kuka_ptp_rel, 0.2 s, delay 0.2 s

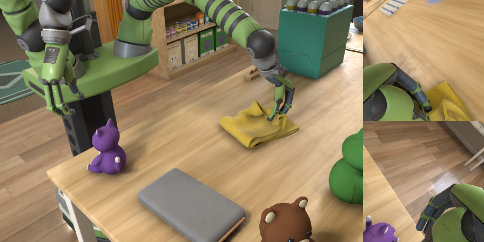R joints -15 12 -18 112 -46 53 87, 544 -353 218, -12 23 -97, 43 -87 -26, 43, tips 15 12 146, 23 69 144, 7 70 144. L joints -24 71 -35 53 -13 62 90, 805 162 41, -6 -20 -98, -26 -94 21, 10, tips 15 -28 146, 24 -51 145, 6 -56 144. Torso joints 438. Camera 1297 -665 613, -64 56 -53, 69 72 -6

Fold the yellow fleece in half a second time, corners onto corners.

R: GRIP(43.2)
L: PTP_REL {A1 0.15, A2 -0.12, A3 -0.01, A4 -0.05, A5 -0.02, A6 0.03, A7 -0.20}
L: GRIP(9.9)
L: SET_thumb({thumb_x -0.9, thumb_y 9.2, thumb_z 0.0})
L: SET_index({index_x 1.1, index_y -9.8, index_z 0.7})
L: SET_middle({middle_x 0.1, middle_y -7.2, middle_z 0.5})
